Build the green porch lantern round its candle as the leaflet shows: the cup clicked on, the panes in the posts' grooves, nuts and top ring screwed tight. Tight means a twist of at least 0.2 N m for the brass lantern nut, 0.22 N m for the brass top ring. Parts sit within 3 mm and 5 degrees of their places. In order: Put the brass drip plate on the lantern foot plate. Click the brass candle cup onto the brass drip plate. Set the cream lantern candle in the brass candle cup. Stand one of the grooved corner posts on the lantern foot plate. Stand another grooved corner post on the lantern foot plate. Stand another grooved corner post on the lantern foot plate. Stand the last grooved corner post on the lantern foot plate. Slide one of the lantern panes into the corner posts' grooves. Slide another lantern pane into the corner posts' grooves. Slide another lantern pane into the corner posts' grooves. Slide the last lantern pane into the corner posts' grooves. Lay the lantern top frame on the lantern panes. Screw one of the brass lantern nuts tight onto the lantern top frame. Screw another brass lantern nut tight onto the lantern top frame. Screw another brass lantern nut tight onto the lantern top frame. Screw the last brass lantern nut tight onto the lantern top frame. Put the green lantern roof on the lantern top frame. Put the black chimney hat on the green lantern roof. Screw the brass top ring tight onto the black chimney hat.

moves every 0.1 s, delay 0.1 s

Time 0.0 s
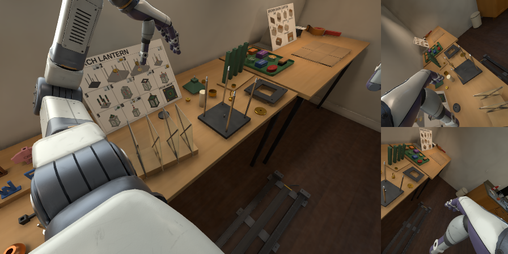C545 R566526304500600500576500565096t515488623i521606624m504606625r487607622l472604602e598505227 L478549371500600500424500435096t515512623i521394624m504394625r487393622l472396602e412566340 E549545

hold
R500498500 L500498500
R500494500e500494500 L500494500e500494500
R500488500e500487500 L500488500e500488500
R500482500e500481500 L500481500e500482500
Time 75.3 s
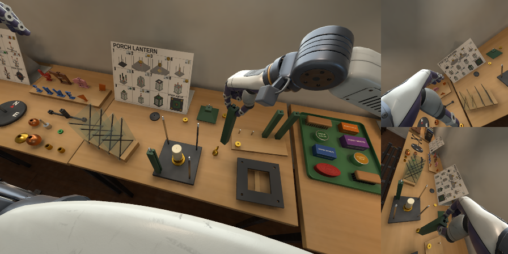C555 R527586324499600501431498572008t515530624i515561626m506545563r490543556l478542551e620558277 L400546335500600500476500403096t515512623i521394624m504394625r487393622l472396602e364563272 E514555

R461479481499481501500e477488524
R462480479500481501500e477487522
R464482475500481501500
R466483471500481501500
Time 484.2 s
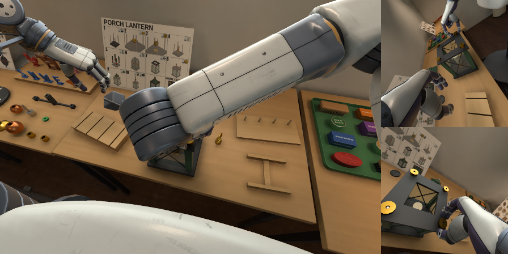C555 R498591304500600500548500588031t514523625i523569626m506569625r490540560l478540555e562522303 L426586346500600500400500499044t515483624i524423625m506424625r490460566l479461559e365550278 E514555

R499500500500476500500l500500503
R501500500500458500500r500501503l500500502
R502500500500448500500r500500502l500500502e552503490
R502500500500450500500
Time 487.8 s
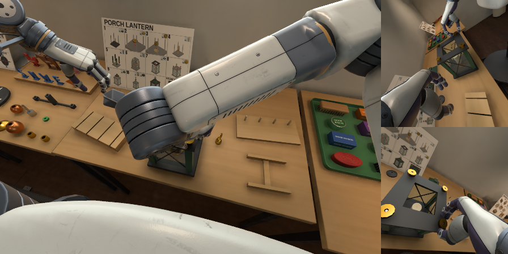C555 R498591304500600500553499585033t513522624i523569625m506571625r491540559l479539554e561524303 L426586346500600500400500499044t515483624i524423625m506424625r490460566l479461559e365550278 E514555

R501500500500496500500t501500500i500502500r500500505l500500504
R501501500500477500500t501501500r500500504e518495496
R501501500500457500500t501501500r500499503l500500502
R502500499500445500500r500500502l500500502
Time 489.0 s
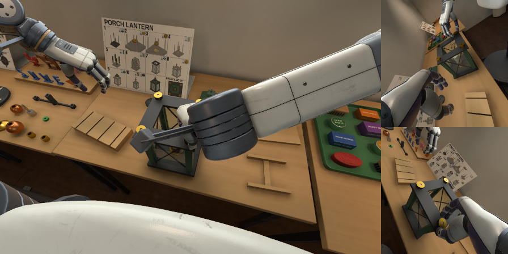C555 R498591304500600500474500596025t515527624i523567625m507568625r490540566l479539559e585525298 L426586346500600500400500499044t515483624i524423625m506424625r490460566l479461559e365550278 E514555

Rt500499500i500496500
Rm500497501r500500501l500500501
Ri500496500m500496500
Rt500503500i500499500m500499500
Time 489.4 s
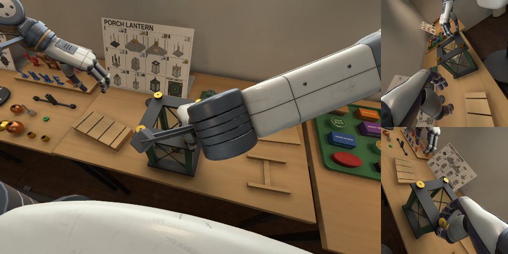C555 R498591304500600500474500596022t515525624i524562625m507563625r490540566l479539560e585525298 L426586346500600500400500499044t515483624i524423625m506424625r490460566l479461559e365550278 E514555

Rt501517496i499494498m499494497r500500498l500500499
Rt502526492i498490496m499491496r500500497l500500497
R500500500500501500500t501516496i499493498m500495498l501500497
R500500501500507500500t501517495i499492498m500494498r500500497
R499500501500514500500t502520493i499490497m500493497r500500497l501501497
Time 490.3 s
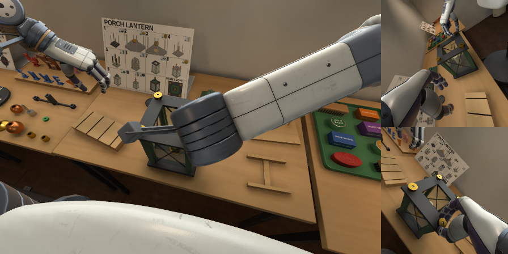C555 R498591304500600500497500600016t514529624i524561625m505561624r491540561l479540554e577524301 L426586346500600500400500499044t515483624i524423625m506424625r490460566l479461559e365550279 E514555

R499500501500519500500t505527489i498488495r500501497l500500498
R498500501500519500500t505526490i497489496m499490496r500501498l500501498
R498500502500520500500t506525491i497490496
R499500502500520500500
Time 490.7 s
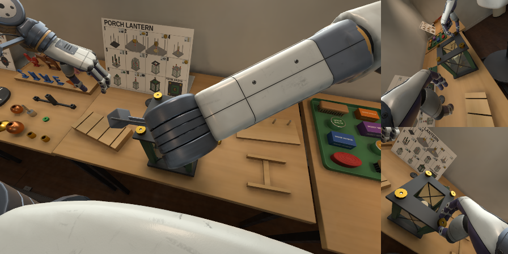C555 R498591304500600500524500597016t513530624i524560625m506562624r490541557l479540552e569523302 L426587346500600500400500499044t515483624i524423625m506424625r490460566l479461559e365550279 E514555

R499500502500520500500t507523492m500491496r500501499l500501499
R499500502500518500500t505518494i499493497m500493497l500501500
R499500502500512500500t501506498i500497499m500498499l500500501
Rt500499500i500501500m500501500r500499501l500499500
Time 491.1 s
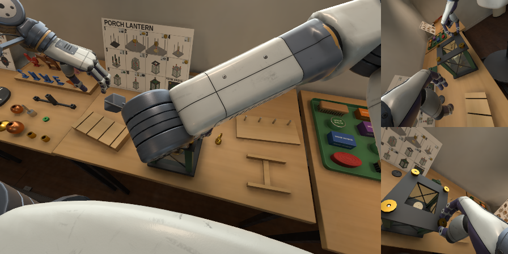C555 R498591304500600501549500587016t513529624i523560625m505561624r490542556l478542551e562524303 L426587346500600500400500499044t515483624i524423625m506424625r490460566l479461559e365550279 E514555

Rt500497500i500503500m500503500l500499500
Rt501496500i500505500m500505500
Rt502494500i500509500m501509500r500500503l501498502
Rt503495500i500508501m501507501r500499504l501499505
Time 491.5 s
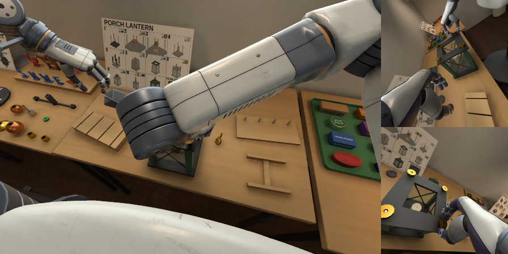C555 R498591304500600501553500585025t512525624i523564624m505566624r490541557l478541551e562524303 L426587346500600500400500499044t515483624i524423625m506424625r490460566l479461559e365550278 E514555

Rt502498501r499501505
R500500499500496500500r500500505l500500503
R501500499500477500500r500500504l500500502
R501500500500456500500r500499503l500500502e540497493
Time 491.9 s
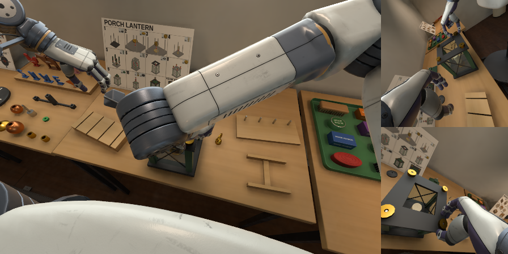C555 R497591304500600500548500588034t515522625i523571625m506571625r490540563l479540556e564524303 L426587346500600500400500499044t515483624i524423625m506424625r490460566l479461559e365550278 E514555

R502500500500445500500r500500502
R503500499500447500500l500500502
R502500499500464500500
hold
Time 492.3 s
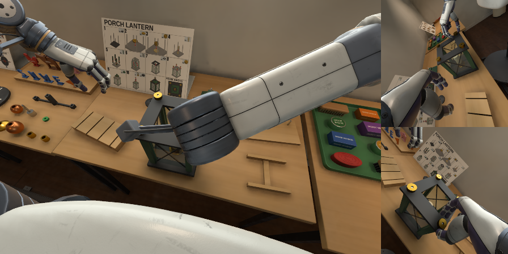C555 R498591304500600500486500599034t515522625i523571625m506571625r490540566l478540558e581525300 L426587346500600500400500499044t515483624i524423625m506424625r490460566l479461559e365550278 E514555

hold
Rt500507499i500494500m500494500
Ri500489500m500489500
Rt500506500i500492500
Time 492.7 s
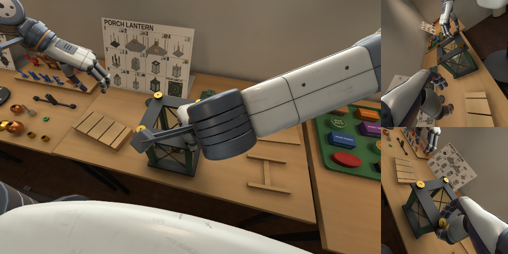C555 R498591304500600500474500596032t515523625i523570625m506570625r490540566l478539559e585526299 L426587346500600500400500499044t515483624i524423625m506424625r490460566l479461559e366550278 E514555

Rt500499500i500494500m500495500
Rt501506499i500498499m500499499
R500500500500499500500t502519494i499491497m500494496r500500498l501500498
Rt503530489i498487495m499489494r500500497
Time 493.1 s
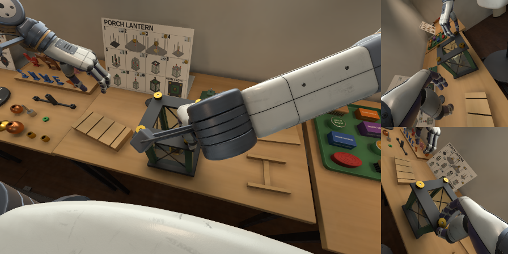C555 R498591304500600500474500596020t515527624i524562625m506561625r490540566l478539559e585526298 L426587346500600500400500499044t515483624i524423625m506424625r490460566l479461559e365550278 E514555

Rt503531487i497485494m499488494l501500497
R499499501500502500500t503531487i497483493m499486494r500500497e497495500
R499499501500508500500i497483494r500500497l500500498
R499499501500515500500t504529488i497484494m500487494r500500497l500500498
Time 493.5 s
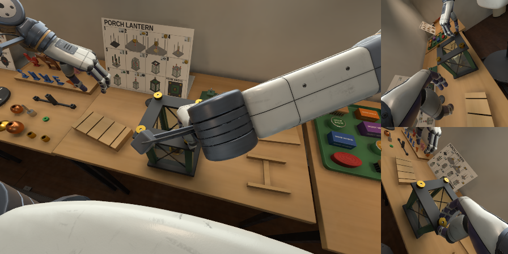C555 R498591304500600500474500596016t515530624i524561625m505560624r490540563l479539556e585526299 L426587346500600500400500499044t515483624i524423625m506424625r490460566l479461559e365550279 E514555

R499499501500519500500t504528489i497486495m501488495r500500497l500501498
R499499501500520500500t504526491i498487495m501490496r500500497l500501498
R498499501500519500500t504523492i498488496m501491496l500501498
R498500501500519500500t504522493i498489496m500491496r500501498l500501498
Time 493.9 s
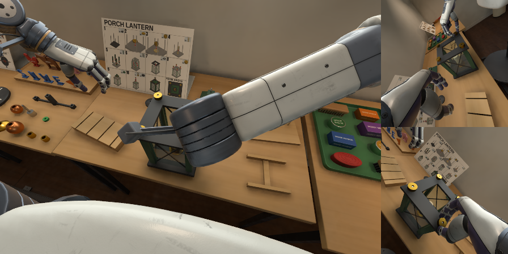C555 R498591304500600500497500600016t513529624i524561625m506560624r490540559l479540554e577525301 L426587346500600500400500499044t515483624i524423625m506424625r490460566l479461559e365550278 E514555

R498500501500520500500t505520494i497490497m500492497l500501498
R498500501500520500500t505518494i498491497m500493497
R498500501500520500500r499501499e480497502
R498500501500519500500t506518495i498492497m500494497
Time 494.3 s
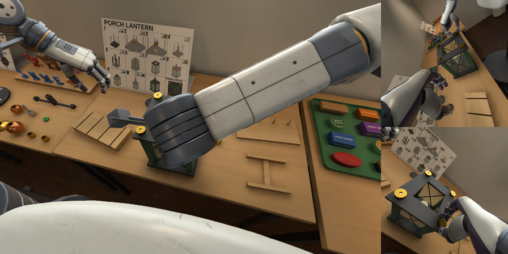C555 R498591304500600500528500596017t513529624i524561625m506561625r491541557l478542551e567524303 L426587346500600500400500499044t515483624i524423625m506424625r490460566l479461559e365550279 E514555

R498499502500519500500t506519494i498491497m500492497r499501499
R498499502500518500500t507521493i498490496r500502499
R498500501500512500500t507523492i498489496m499491496
hold
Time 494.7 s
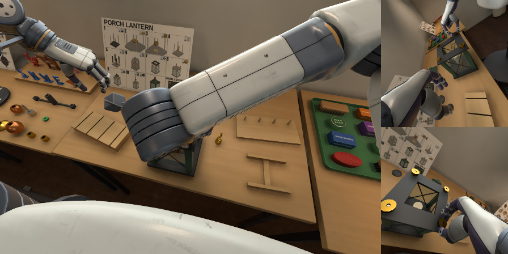C555 R498591304500600500549500587017t512529624i524561625m506561625r490542556l478542551e562524303 L426586346500600500400500499044t515483624i524423625m506424625r490460566l479461559e365550279 E514555

hold
R500500500t508524492i498489496m500490496
hold
R499500501
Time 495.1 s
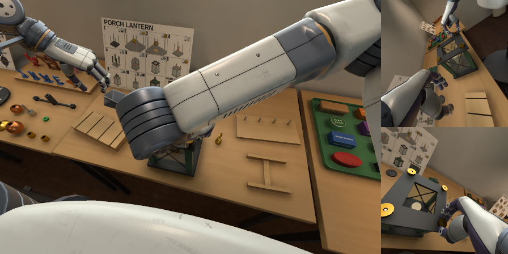C555 R498591304500600500553500585016t513529624i523561625m505561625r490543556l478542551e562524303 L426586346500600500400500499044t515483624i524423625m506424625r490460566l479461559e365550279 E514555

Ri498488496m500491496
Rt505520494i498490497m500492497
Rt502509498i499496499m500497499
Rt500499500i500501500m500501500
Rt500497500i500503500m500503500
Rt501496500i500505500m500505500
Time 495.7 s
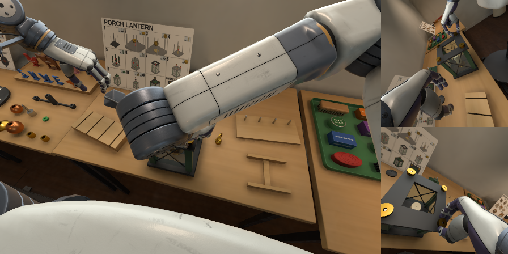C555 R498591304500600500553500585019t514527624i524562625m505561625r490543556l478542551e562524303 L426586346500600500400500499044t515483624i524423625m506424625r490460566l479461559e365550279 E514555

Rt501490500i500512500m500513500r500498503l500500502
Rm501513500r500497504l500499503
Rt500495500m501508500r500498507l501498506
hold
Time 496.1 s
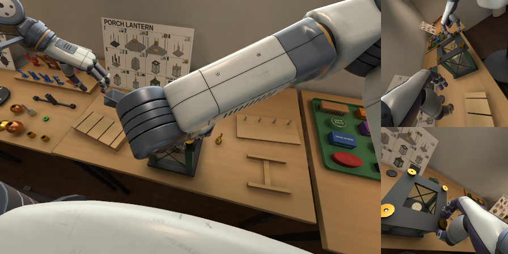C555 R498591304500600500553500585038t515519624i524572626m505573625r490541558l478541553e562524303 L426586346500600500400500499044t515483624i524423625m506424625r490460566l479461559e365550278 E514555

Rt500501500r500499503l500500503
Rr500500502l500500502
Rr500500502l500500502
Rr500500502l501499502
Rr500500502
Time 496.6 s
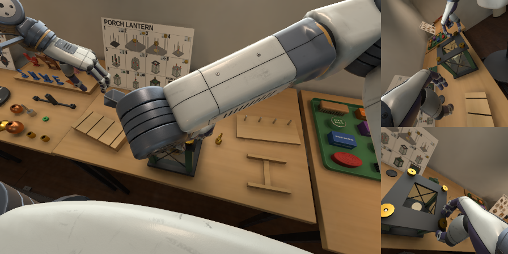C555 R498591304500600500553500585040t515519624i524574625m506575625r490540565l479539559e562524303 L426586346500600500400500499044t515483624i524423625m506424625r490460566l479461559e365550278 E514555

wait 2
R500500500500478500500t500505500i500495500m500496500
R499500500500456500500
R501499499500445500500m500496500e552500490
R502499499500444501500t501503500m500499500
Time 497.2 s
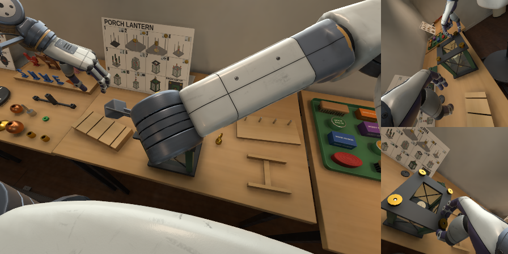C555 R498591304501600500517500599033t515523624i524570625m506571625r490540566l479539559e574524301 L426586346500600500400500499044t515483624i524423625m506424625r490460566l479461559e366550278 E514555

R502499499500443501500t500499500m500501500
R501500500500445500500t501505499i500497499m500498499r500500499e557515480
R501500500501448500500t500499500i500501500m500499500r499500500e546508479
R500500501500452501500i500501500r499500500e535503481
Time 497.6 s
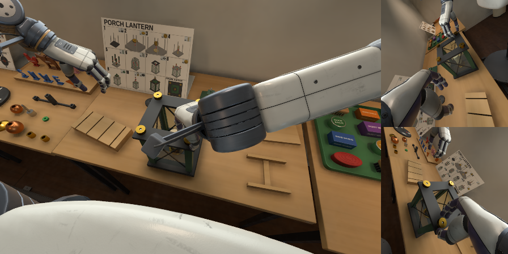C555 R498591304501600500450501587030t515524624i524569625m506571625r490540566l479539559e591528296 L426586346500600500400500499044t515483624i524423625m506424625r490460566l479461559e365550278 E514555

R500499501500456502500t500498501m500500501r500500501
R500499501500459502500
R500499501500460501500
R500499501500459500500e504536506
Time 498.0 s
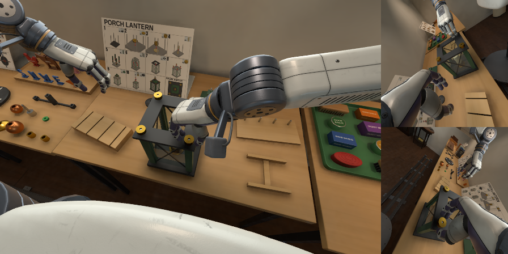C555 R498591304501600500408500539031t515524625i524570625m506570625r490540566l479539559e602530290 L426586346500600500400500499044t515483624i524423625m506424625r490460566l479461559e365550279 E514555

R500500501500457500500e494558513
R500501501499454500500e485558516
R500501501499450500500
R499500500500446500500t500506500i500495500m500495500
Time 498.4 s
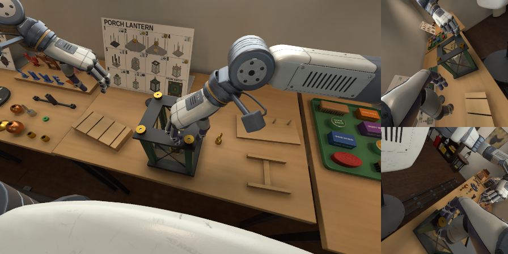C555 R498591304500600500402500479031t515524625i524570625m506570625r490540567l479539559e600549294 L426586346500600500400500499044t515483624i524423625m506424625r490460566l479461559e365550278 E514555

R499500499501444500500
R499500500500457500500i500495500m500495500e466503515
R500500501500498499500t500503499i500499500m500499500r500500499
R501501500501535499500t500509498i499497499m500497499r500500498l500500499
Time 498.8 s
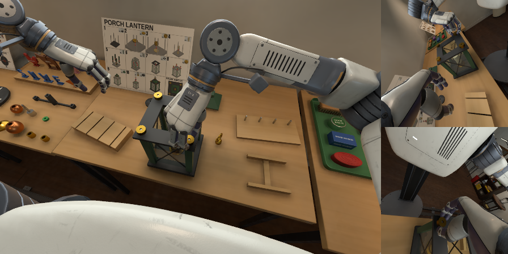C555 R498591304499600500441499420021t515529625i524565625m506565625r490540566l479539559e587555301 L426587346500600500400500499044t515483624i524423625m506424625r490460566l479461559e366550278 E514555

R502500499501553500500t501514496i499494498m500495498r500500497l500500497e540487481
R501499499500555500500i499493498r500500497l501500497
R500499500500552500500t505512497i499493498m500494498r500500497e530471482
R499499499500547501500t506510497m500495498r500500497l501501497e520465485
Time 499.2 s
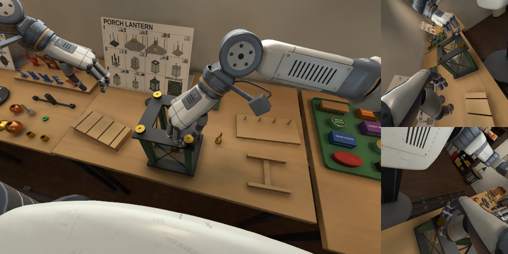C555 R498590304501600500402501478017t511532624i524565625m506564625r490540563l479539557e601547294 L426586346500600500400500499044t515483624i524423625m506424625r490460566l479461559e365550278 E514555

R499499499501544501500t507509498i499495499r500500497
R499500498500542501500t508508498i499496499m499500500r500500497l500500498e501480496
R499500498500542501500t508506499m500502501r500500497l500500498e495495502
R499499498501544500500t507505499i499497499r500501498e487498509
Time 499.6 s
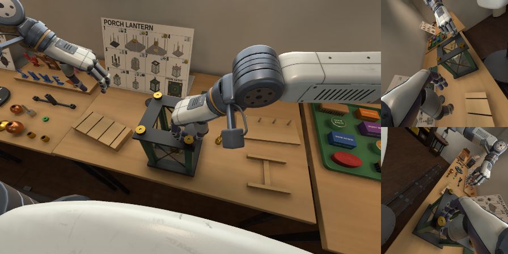C555 R498591304500600499408500539016t512531624i524564625m506561624r490540560l479540554e603539291 L426586346500600500400500499044t515483624i524423625m506424625r490460566l479461559e365550278 E514555

R498499499501547500500l500501499
R497499500501549500500t506505499r499502500
R498500500500553500500
R498500501500556499500t504508498m500498499e442486523
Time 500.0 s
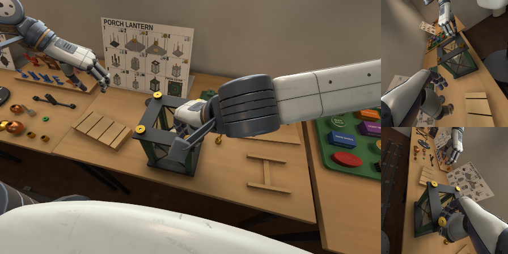C555 R498591304499600500445500583019t515529624i523564625m506563625r490541558l479540553e595537296 L426586346500600500400500499044t515483624i524423625m506424625r490460566l479461559e365550279 E514555

R498499501501557499500t504510498r500501499l500501500e434472516
R498499501501557499500t504505499i500499500m500499500r500500499e433457506
R498499502501558498500t502500500i500501500m500500501r500499500l500499500e439459500
Rt500498500i500503500m500502500r500499500l500499500
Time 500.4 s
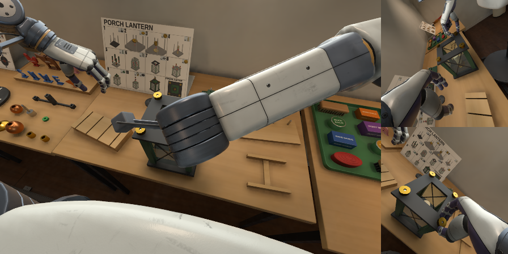C555 R498591304498600500521501598019t514529624i523564625m506563625r490542558l478541553e571527303 L426586346500600500400500499044t515483624i524423625m506424625r490460566l479461559e365550279 E514555

R500500501500494499500t501497500i500505500m500504500
R502500501500462499500t500497500i500503500m500504499
R503500500500450499500t500497500
R501500499500448500500
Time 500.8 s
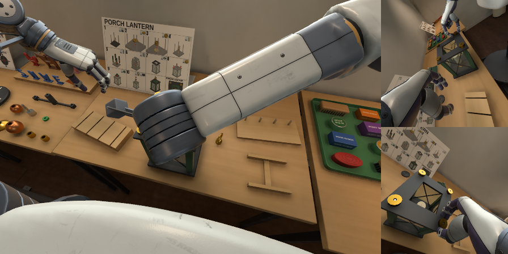C555 R498591304500600500518500598028t515525625i523568625m506567625r490541558l478540553e574522300 L426586346500600500400500499044t515483624i524423625m506424625r490460566l479461559e365550278 E514555

R499500499500448500500m500501500r500500502l501500501
R500500500500448500500i500501501m500501501r500499503
R501500500500448500500m500501501r500498503l501498503
R501500500501451501500i500502501r500498503l500499505
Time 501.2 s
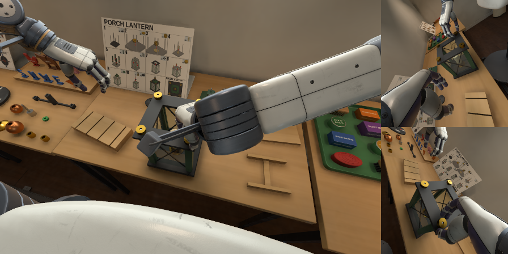C555 R498591304501600499455501589029t514524625i523568625m506568625r490541560l479540553e590527296 L426586346500600500400500499044t515483624i524423625m506424625r490460566l479461559e365550278 E514555

R500499501501454501500t501500500i500501500m500501500r500500502
R499500501500458501500t501506500i500494500m500494500r500501504l500500504
R499500501500458500500
R500500501500459500500t500506500e503525503
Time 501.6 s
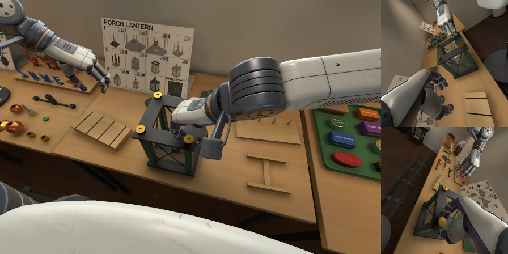C555 R498591304501600500410500543028t515525625i523568626m506569626r490540563l478539558e602533291 L426586346500600500400500499044t515483624i524423625m506424625r490460566l479461559e365550279 E514555

R500499501499477501500t500505499i500498499m500498499e501526504
R500500500499508501500t500509497i500496498m500498498r500501498l501501498
R500500500500531500500t500507498m500499499r500500497e502491498
R500500499501541500500t500507498i499495499m500498499l501500497e496496502
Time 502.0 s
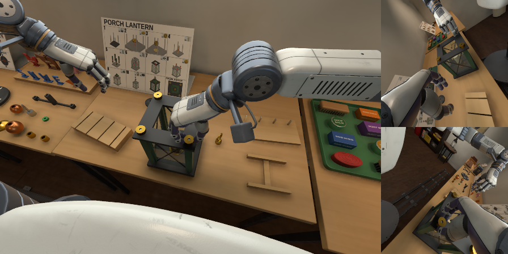C555 R498591304500600500401500516019t515529624i524565625m506563625r490540565l479539559e603539291 L426586346500600500400500499044t515483624i524423625m506424625r490460566l479461559e365550278 E514555

R499500499500543500500t502510498i499493499m500496499r500500497l500500497
R499499500500544500500t504511498r500500497
R499499500501545500500t504507499i499496499m500497499r500500499
R498499500501545500500t503501500i499500500m500501500r500500501l500500501
